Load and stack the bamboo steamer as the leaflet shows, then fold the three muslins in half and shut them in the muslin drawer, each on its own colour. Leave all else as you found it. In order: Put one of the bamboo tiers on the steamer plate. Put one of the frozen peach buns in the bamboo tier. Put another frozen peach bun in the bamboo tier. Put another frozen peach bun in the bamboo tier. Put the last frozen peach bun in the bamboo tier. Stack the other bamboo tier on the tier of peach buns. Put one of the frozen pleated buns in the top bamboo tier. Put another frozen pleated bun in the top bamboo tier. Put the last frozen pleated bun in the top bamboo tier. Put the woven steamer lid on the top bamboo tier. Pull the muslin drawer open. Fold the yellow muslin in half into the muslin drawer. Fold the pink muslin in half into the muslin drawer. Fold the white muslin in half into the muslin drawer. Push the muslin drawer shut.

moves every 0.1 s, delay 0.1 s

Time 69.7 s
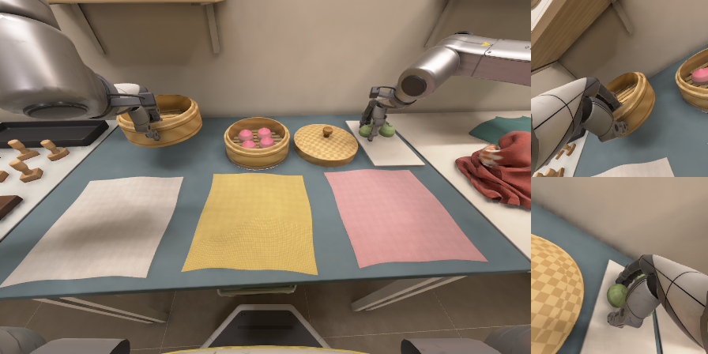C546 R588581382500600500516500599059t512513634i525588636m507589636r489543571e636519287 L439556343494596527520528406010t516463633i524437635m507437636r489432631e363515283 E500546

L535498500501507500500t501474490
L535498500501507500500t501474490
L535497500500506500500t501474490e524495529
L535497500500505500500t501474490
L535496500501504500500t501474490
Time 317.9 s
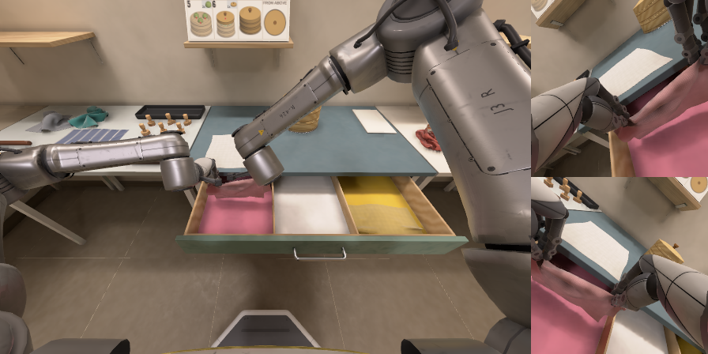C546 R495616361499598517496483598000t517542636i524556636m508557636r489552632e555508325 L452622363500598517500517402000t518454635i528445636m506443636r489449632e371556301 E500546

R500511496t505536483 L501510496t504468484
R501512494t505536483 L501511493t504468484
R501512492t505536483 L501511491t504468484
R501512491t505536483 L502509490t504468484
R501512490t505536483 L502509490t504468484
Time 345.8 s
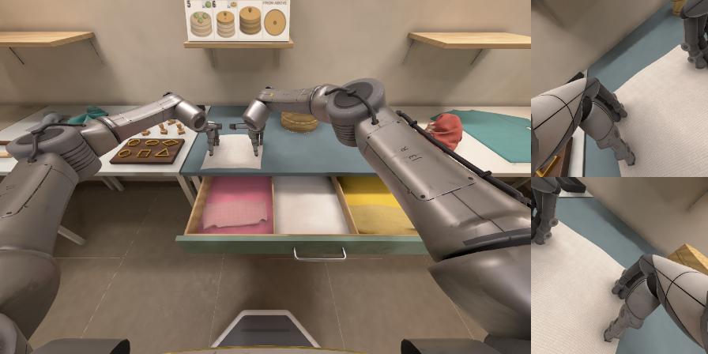C546 R489622418500600503499497600055t509490633i525562635m506561635r489562631e548541332 L443622420500600503501503400056t509510633i524439636m506439635r489438631e394558320 E500546

Lt504471504
Lt504474503
Lt504473501
L501502501t505472499
Lt505472498
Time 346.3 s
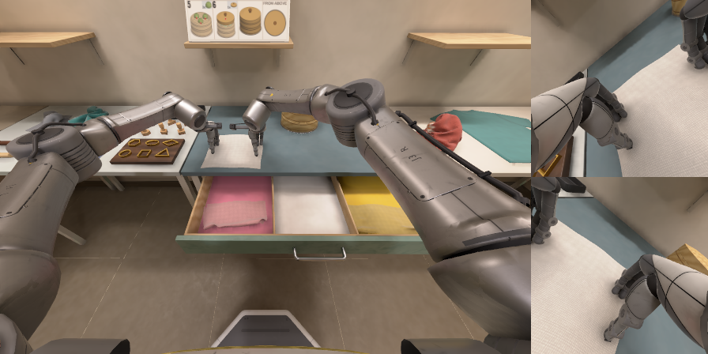C546 R489622418500600504499496600055t509490633i525562635m506561635r489562631e547542333 L443621420500600502500502400031t512485637i524439636m506439635r489438631e394558320 E500546

Lt505473497
Lt504475496
Lt504476494
Lt505476493
Lt502488497
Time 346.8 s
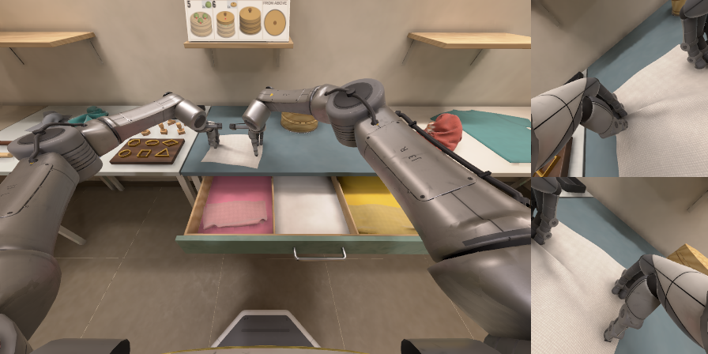C546 R489622418500600503499497600055t509490633i525561635m506561635r489562631e547541332 L443622420500600503500503400000t518454633i525438636m506438635r489438631e394558320 E500546

Rt501507501 Lt500499501
Rt503518502 Lt499504502i500502499
Rt505530503 Lt499504501
Rt504526503 Lt499503501
Rt504524502
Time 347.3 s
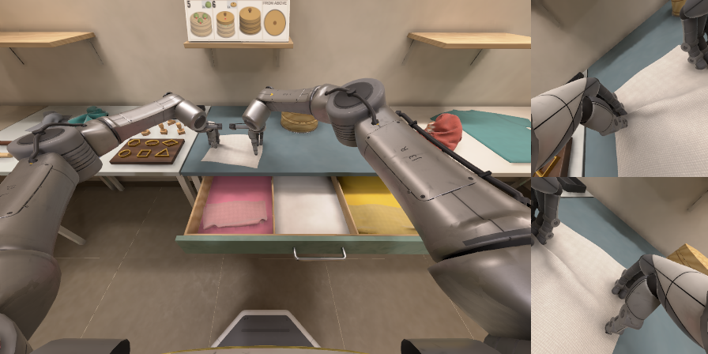C546 R489621418500600503499497600043t511502635i525562635m506561636r489562631e547541332 L443622420500600503500503400001t518456634i525439636m506438636r489438631e394558320 E500546

Rt504524501
Rt504525500 Lt499503500
Rt504525500 Lt499505500
Rt504525499 Lt499506500
Rt504526498 Lt499506501
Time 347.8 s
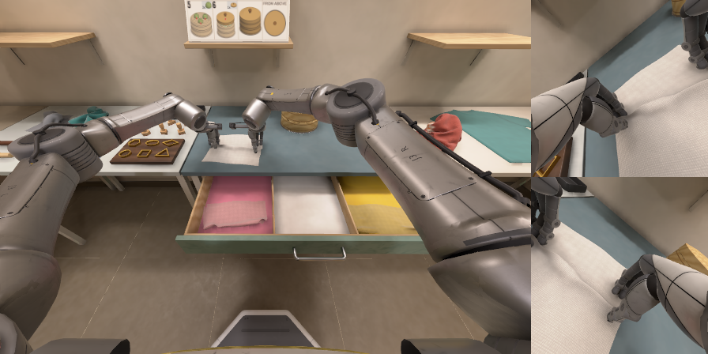C546 R489621417500600502499498600026t513519637i525562635m506561636r489562631e548542333 L443622420500600503501503400004t517459634i525439635m506438635r489438631e394558320 E500546

Rt504523497
Rt505529495 Lt500501502
Rt505529494 Lt500498501
R501505501501500500500t505528492 Lt501496501
Rt504520493 Lt501495500
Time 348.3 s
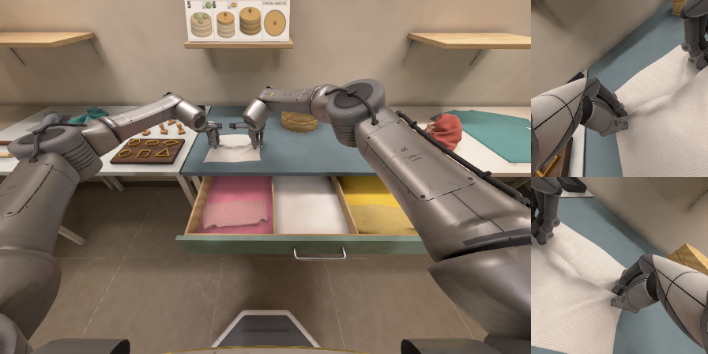C546 R489622418500600502499498600000t518546634i525562635m506561636r489562631e547542333 L443621420500600503501503400004t517459635i525439635m506439635r489438631e394558320 E500546

Rt502508496 Lt501495499
Rt500499500 Lt501498498
Rt499497501 Lt499505499
Rt499496501 Lt499508499
Rt499496501 Lt499506499
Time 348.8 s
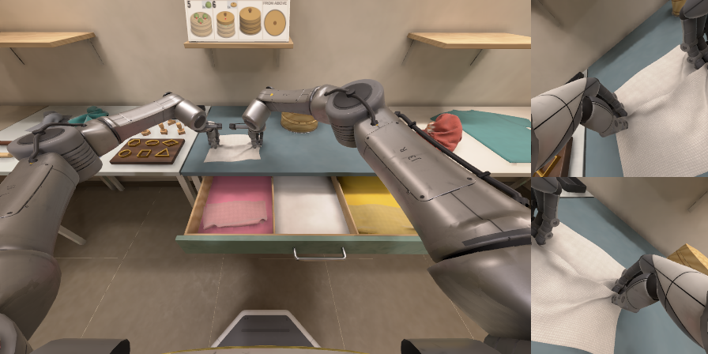C546 R489622418500600503499497600000t518545634i525562635m506561635r489562631e547542332 L443622420500600503501503400005t517460634i525439635m506439635r489438631e394558320 E500546

Rt499493501 Lt500503500
Rt498491502 Lt500498500
R502502498t498490502 Lt501492500
Rt499496501
Rt500498501
R501501498 L501499499
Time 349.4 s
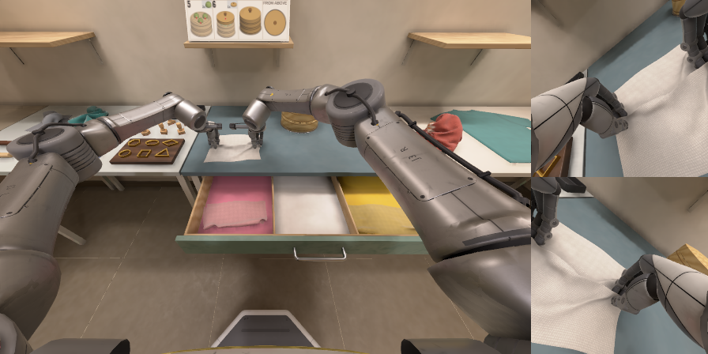C546 R489621418500600503499497600002t517543634i525562635m506561635r489562631e548542332 L443622420500600503501503400002t517457634i525439635m506439635r489438631e394558320 E500546

R501499498 L500498499
R502497498 L500495499
R502494498 L500493499
R501493498 L501493499
R501494498 L502494499t500499500
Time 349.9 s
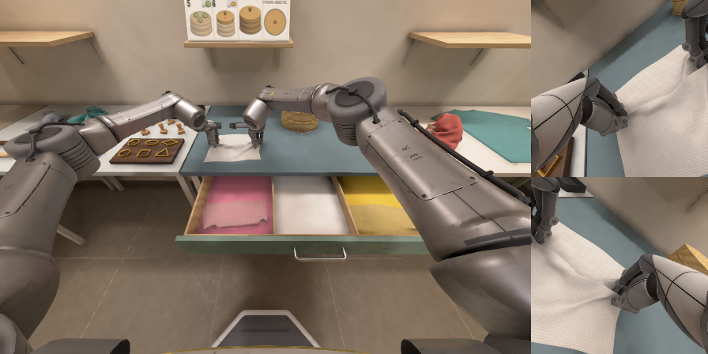C546 R489620417500600503499497600003t517542635i525562635m506561635r489562631e548540332 L442620419500600503501503400001t518455634i525438636m506438635r489438631e393557319 E500546

R501496498
hold
hold
Lt500502501
Lt498511500
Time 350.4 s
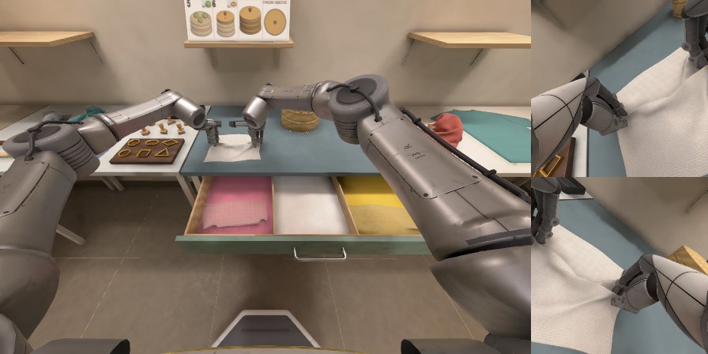C546 R489619417500600503499497600003t517542635i525562635m506561635r489562631e548540332 L443619420500600503501503400001t518455634i525438636m506438635r489438631e394557319 E500546

Lt497515501
Lt495528503
Lt495531501
Lt496527499
Lt497523497
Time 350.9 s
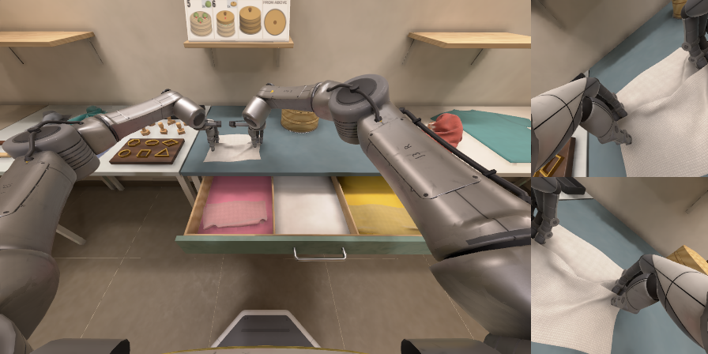C546 R489619417500600503499497600003t517542635i525562635m506561635r489562631e548540332 L443619420500600503501503400034t512488637i525439635m506439635r489438631e394557319 E500546

hold
Lt498511498
hold
hold
hold
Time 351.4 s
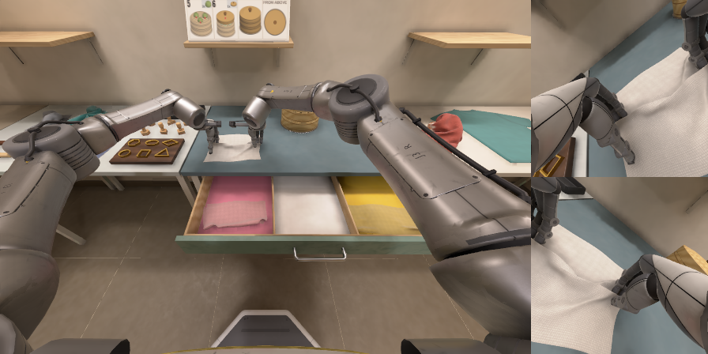C546 R489619417500600503499497600003t517542635i525562635m506561635r489562631e548540332 L443619420500600503501503400055t509509633i525439635m506439635r489438631e394557319 E500546

Rt498489499
Rt497484501
Rt495473502
Rt495473501
Rt496477500
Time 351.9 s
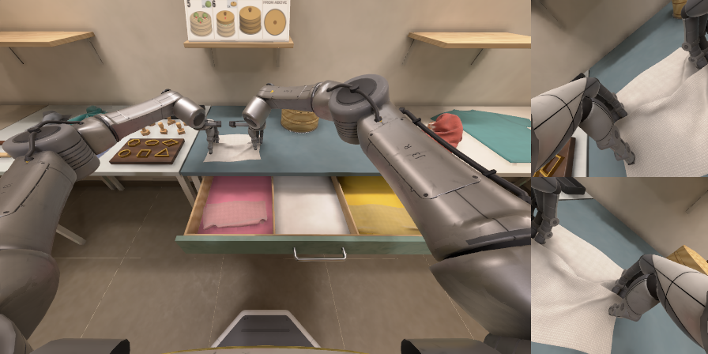C546 R489619417500600503499497600025t513520636i525562635m506561635r489562631e548540332 L443619420500600503501503400055t509510633i525439635m506439635r489438631e394557319 E500546

Rt497483499
Rt498487498
Rt498487497
hold
hold
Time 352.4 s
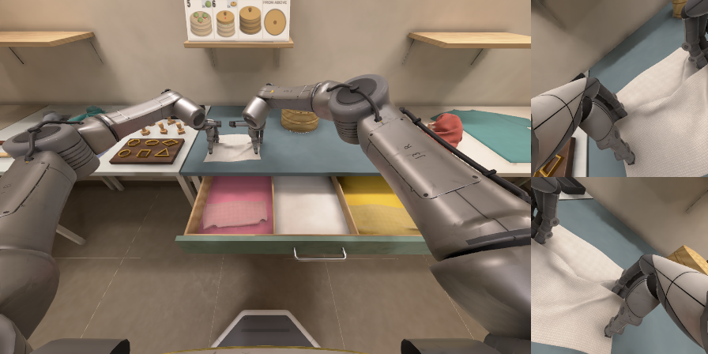C546 R489619417500600503499497600052t509493634i525562635m506561635r489562631e548540332 L443619420500600503501503400055t509510633i525439635m506439635r489438631e394557319 E500546

R501499499
R501499501501500500500
R501498503503500500500
R501497504504500500500
R501497505505500500500
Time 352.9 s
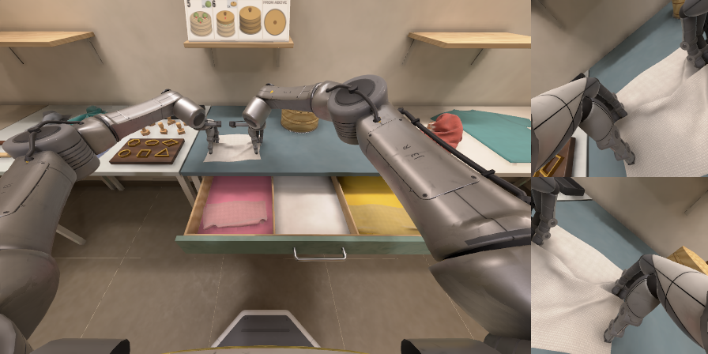C546 R489619419500600505499495600056t509489633i525562635m506561635r489562631e548540332 L443619420500600503501503400055t509510633i525439635m506439635r489438631e394557319 E500546

R502497506506500501500
R501498505506500501500
R501498504505500500500
R500500501504500500500
R501501499504500500500
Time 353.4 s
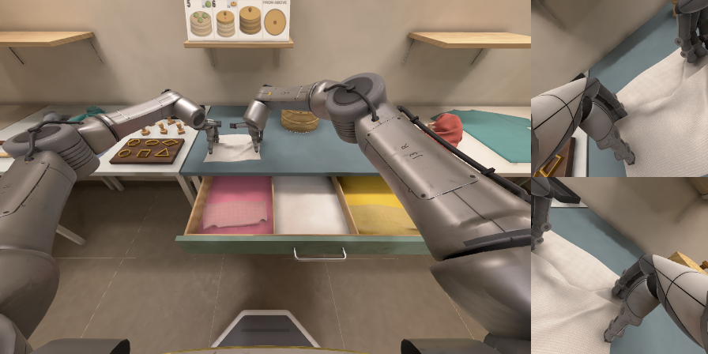C546 R489618422499599514499486599056t509490633i525562635m506561635r489562631e547539332 L443619420500600503501503400055t509510633i525439635m506439635r489438631e394557319 E500546

R501502498
R501502498
R501502498
hold
hold
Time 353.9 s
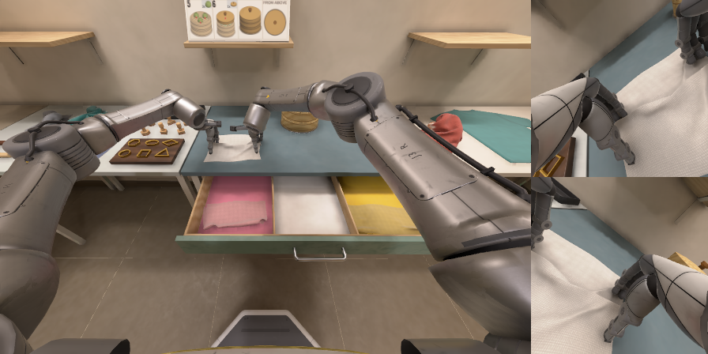C546 R489620423499599516499484599055t509490633i525562635m506561635r489562631e546539332 L443619420500600503501503400055t509510633i525439635m506439635r489438631e394557319 E500546

R501500497
R501500496
R501501493
R501501491
R501501489
R501501489
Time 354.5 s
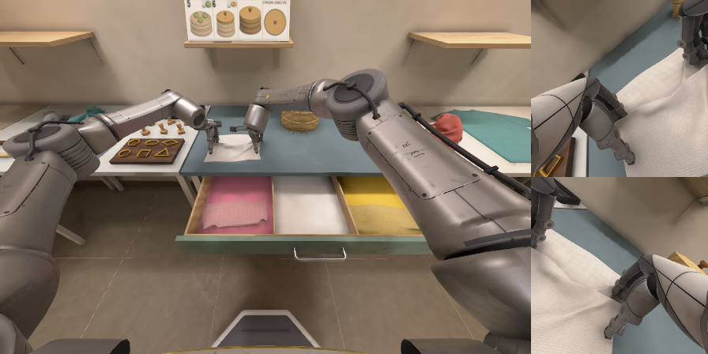C546 R489620420499599516499483599051t509494634i525562635m506561635r489562631e548536332 L443619420500600503501503400055t509510633i525439635m506439635r489438631e394557319 E500546

R501501492
R500501495
R500501496
hold
hold
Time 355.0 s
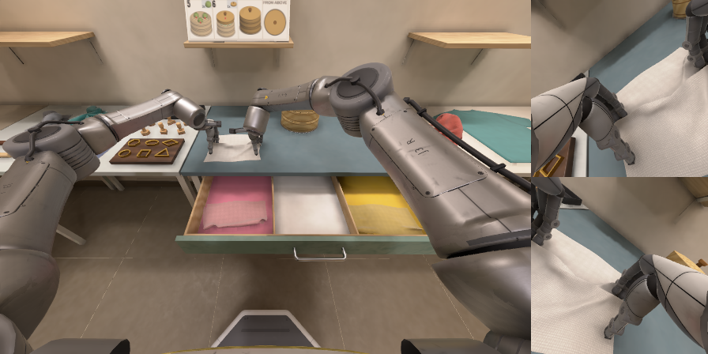C546 R489620418499599516499484599052t509493634i525562635m506561635r489562631e548535331 L443619420500600503501503400055t509510633i525439635m506439635r489438631e394557319 E500546

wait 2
R501500496
R501500494
R501500493
R501500493
R501500493
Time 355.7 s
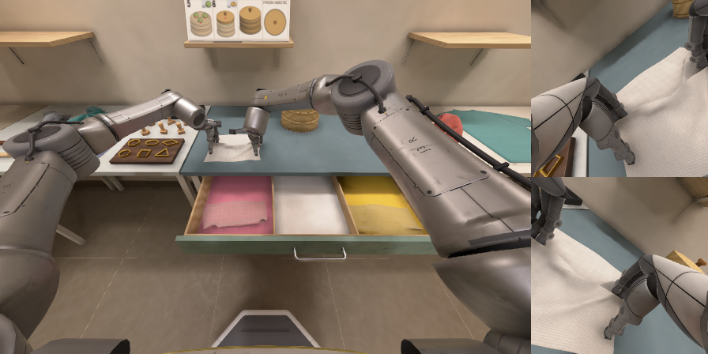C546 R489619417499599516499484599052t509493634i525562635m506561635r489562631e549533331 L443619420500600503501503400055t509510633i525439635m506439635r489438631e394557319 E500546

R501500494
R501501495
hold
hold
hold
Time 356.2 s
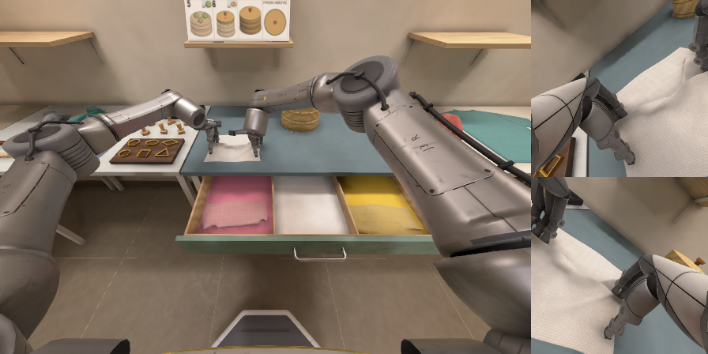C546 R489619415499599516499484599052t509493634i525562635m506561635r489562631e549533331 L443619420500600503501503400055t509510633i525439635m506439635r489438631e394557319 E500546

R501499499499500500500
R501498500498500500500 L501498498
R501496503496500500500 L501498499499500500500
R500495506494500500500 L501497500
R500496507493500500500 L502498501
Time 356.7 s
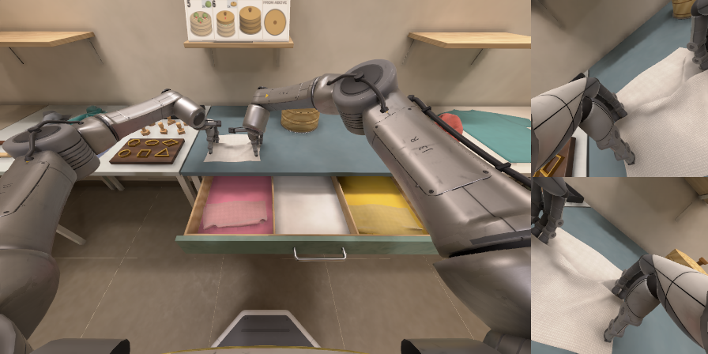C546 R489619416500599512499488599055t509490633i525562635m506561635r489562631e549534331 L443619420500600502501502400055t509510633i525439635m506439635r489438631e394557319 E500546

R501499506493500500500
R502500504494500501500 L501499500
R502500502
R501500500499500501500
hold
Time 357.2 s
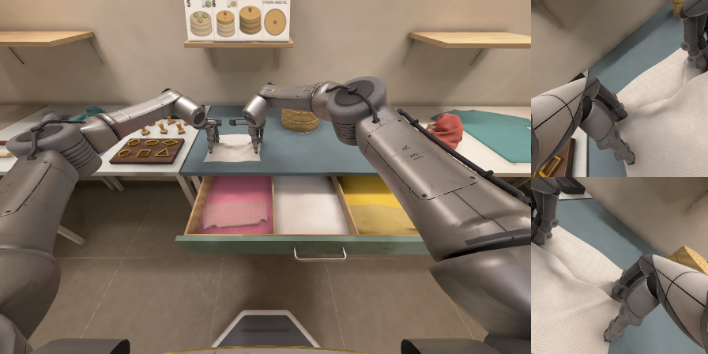C546 R489619418499600502499498600055t509490633i525562635m506561635r489562631e547541332 L443619420500600502501502400055t509510633i525439635m506439635r489438631e394557320 E500546

R501499498500500500500
hold
Lt501492501
Lt502490501
Lt502489501
Lt502489500
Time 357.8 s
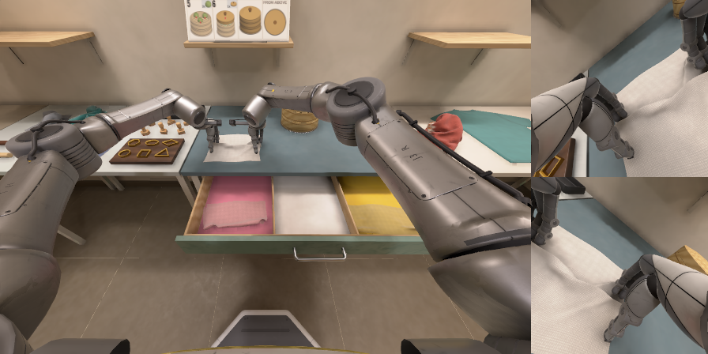C546 R489619418499600502499498600055t509490633i525562635m506561635r489562631e547541332 L443619420500600502501502400046t510501634i525439635m506439635r489438631e394557320 E500546

Lt501491500
hold
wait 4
Rt501508501
Rt501509501
Rt502510501
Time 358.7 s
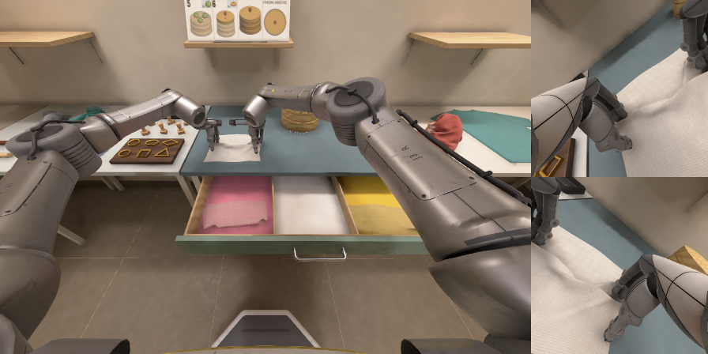C546 R489619418499600502499498600053t509492633i525562635m506561635r489562631e547541332 L443619420500600502501502400036t512491634i525439635m506439635r489438631e394557320 E500546

Rt502511500
Rt502510500
hold
hold
hold
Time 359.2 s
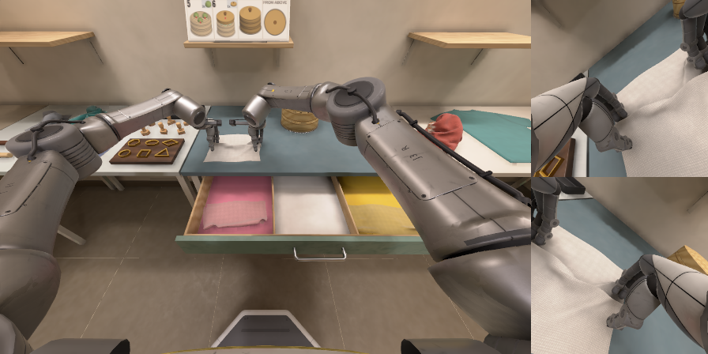C546 R489619418499600502499498600036t512509634i525562635m506561635r489562631e547541332 L443619420500600502501502400036t512491634i525439635m506439635r489438631e394557320 E500546

hold
R501498500 L501499500
R501498503
R500500506 L502499502
R500501508 L501500503
R501501507 L501500503
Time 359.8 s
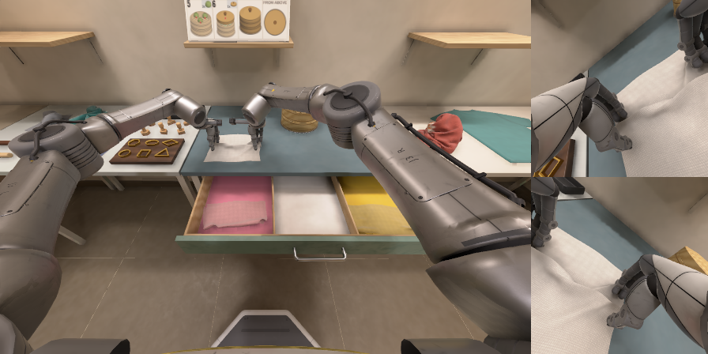C546 R489619421500600502499498600036t512509634i525562635m506561635r489562631e546543332 L443619421500600502501502400036t512491634i525439635m506439635r489438631e395557320 E500546

R501500504 L501499502
R501499501
hold
hold
hold
R498501498 L502501499
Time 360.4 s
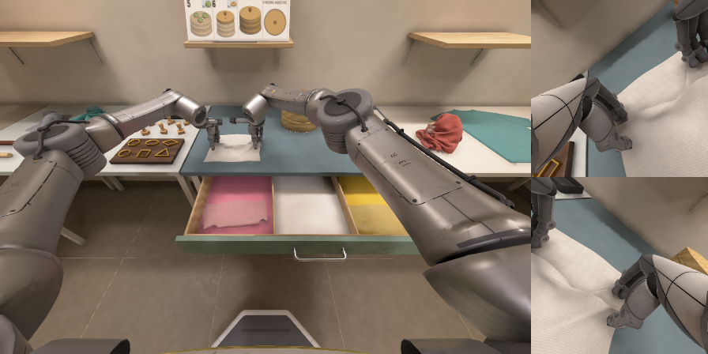C546 R489620423499600502499498600036t512509634i525562635m506561635r489562631e543546331 L443620422500600502501502400036t512491634i525439635m506439635r489438631e396557321 E500546

R496504497 L503504499
R497506497 L503506499
R500505498 L501505498
R501503498 L501503498
Lt500501500
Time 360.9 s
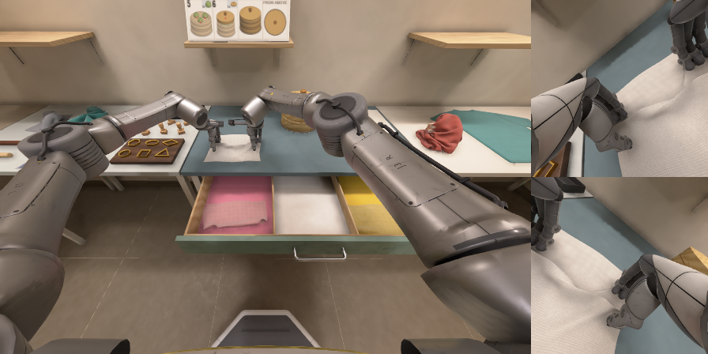C546 R487621423499600502499498600036t512509634i525562635m506561635r489562631e542547331 L444622422500600502501502400035t512490634i525439635m506439635r489438631e397558321 E500546

Lt499504500
Lt499506500
Lt499506500
L501501498500500501500t499506500
R502502498 Lt499507499
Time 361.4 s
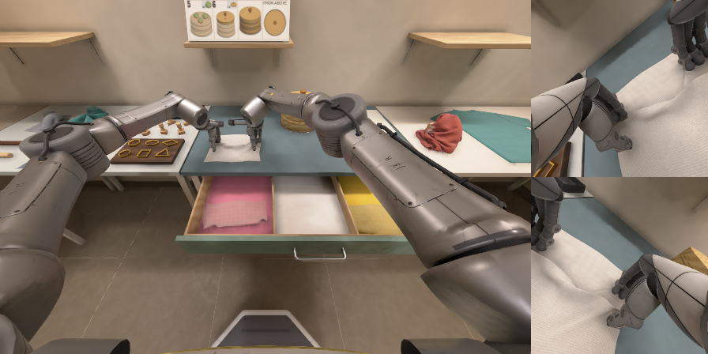C546 R487622423499600501499499600036t512509634i525562635m506561635r489562631e541548331 L444622423500600502500502400037t512492634i525439635m506439635r489438631e397558322 E500546

Lt499507499
L500501499t499507499
Lt500501500
Lt501495500
Rt503516500 L500501498500500500500t501493500
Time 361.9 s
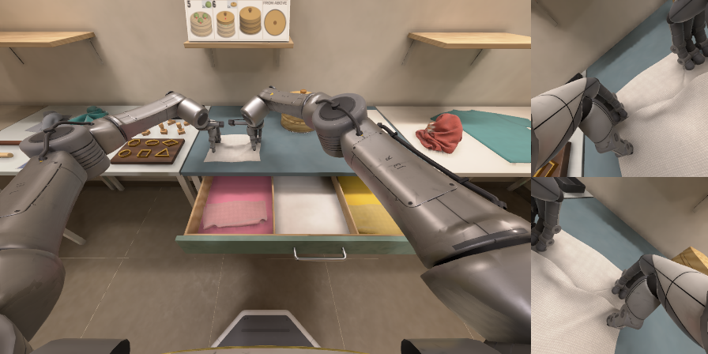C546 R487621423499600502499498600036t512509634i525562635m506561635r489562631e541548331 L444622423499600502500502400041t511496634i525439635m506439635r489438631e397558322 E500546

Rt502515502
R502502499t503517501
Rt503518501 Lt500497500
Rt504523499 Lt500499500
Rt505526497 Lt500499500
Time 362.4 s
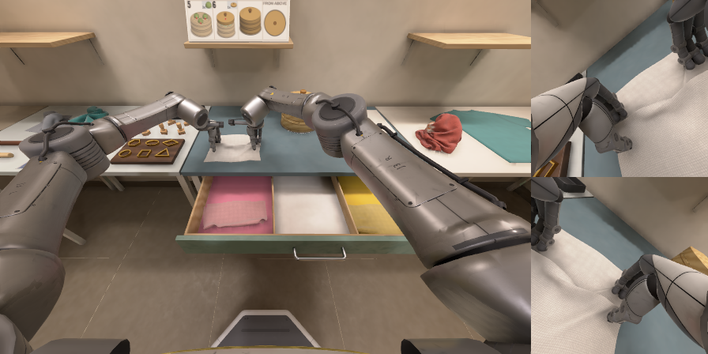C546 R487621423499600501499499600027t513518637i525562635m506561636r489562631e541548332 L444622423500600502500502400037t512491634i525438636m506439635r489438631e397559322 E500546

Rt505527496 Lt500499501
Rt505526495 Lt500496501
R501503500t505525494 Lt501494501
Rt505524493 Lt501495501
Rt502511497 Lt500496501
